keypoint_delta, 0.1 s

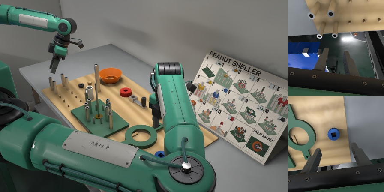R 72 573 677, 0 100 0, 62 0 -78, 70. L -416 573 1112, -40 90 -17, 37 -1 -93, 34. Camera 723, 1 54 84, 100 -1 0

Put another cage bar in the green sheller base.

R500500500 L492528505498501503500500504
